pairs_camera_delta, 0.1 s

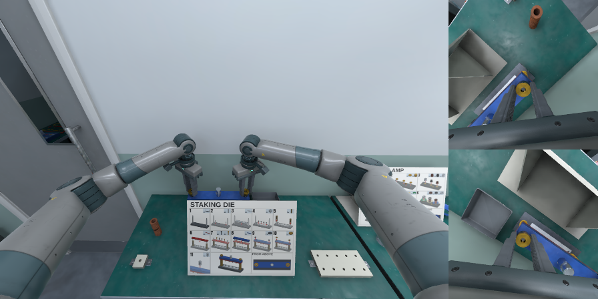R 101 200 738, 0 83 56, -90 25 -37, 33. L -155 197 740, 0 84 54, -78 -34 52, 33. Base. Camera 1554, 0 -84 -55

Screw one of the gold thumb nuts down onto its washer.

R: position x=+2 y=+3 z=+0 rotation rx=-0.4 ry=+0.2 rz=-0.3 grip=-4 | L: position x=+0 y=+0 z=+0 rotation rx=-0.1 ry=+19.7 rz=+12.8 grip=-4 | base forward=+0 left=+0 turn_left=+0.0
